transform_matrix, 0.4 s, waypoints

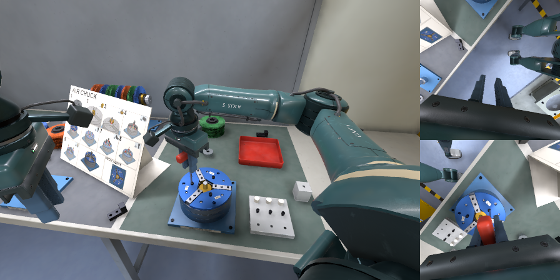R 451 -248 154, 1 -5 -100, 97 23 0, 17. L 399 31 259, 0 0 -100, -96 27 0, 22. Base. Head -37 34. Camera 100 -53 513, 66 -50 -57, -60 -80 0
right matrix: -0.227 0.974 0.013 0.451 0.973 0.228 -0.049 -0.248 -0.051 0.002 -0.999 0.154; gripper: 0.017
left matrix: -0.267 -0.964 0.003 0.399 -0.964 0.267 0.000 0.031 -0.001 -0.002 -1.000 0.259; gripper: 0.022
base: 0.000 0.000 0.000
head: -0.648 0.602

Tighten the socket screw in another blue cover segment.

right matrix: -0.930 0.366 0.037 0.449 0.366 0.930 -0.017 -0.249 -0.041 -0.002 -0.999 0.155; gripper: 0.000
left matrix: -0.267 -0.964 0.003 0.399 -0.964 0.267 0.000 0.031 -0.001 -0.003 -1.000 0.259
